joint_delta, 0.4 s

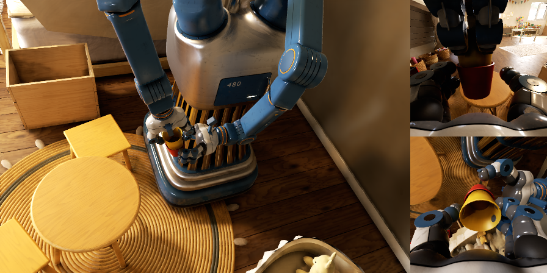R joints 41 41 5 131 -44 8 -84, 290 -267 650, 0 28 -96, 0 96 28, 45, tips 0 -35 115, 16 33 117, -16 33 117. L joints -17 108 -5 87 -69 -81 77, 287 -235 599, 0 -100 3, -100 0 0, 66, tips 0 45 116, 15 -43 117, -15 -43 117. Torso joints 56. Camera 828 -483 1417, -53 32 -79, 33 93 15

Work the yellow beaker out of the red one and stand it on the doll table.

R501500501500500500500485t500516494i498484494m501485495 L499500502500501502500469t500487500i500508500m500509500
